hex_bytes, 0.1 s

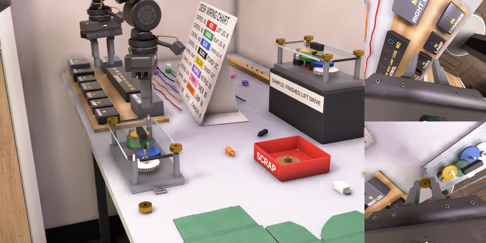R -97 356 1110, 0 100 0, -7 0 -100, 25. L -240 319 1390, 0 100 0, -81 0 -59, 35. Base. Camera 1272, -1 35 94, 100 3 0

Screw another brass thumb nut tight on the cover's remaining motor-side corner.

7FA80781E800800800D05800800800800800800AE8800800800
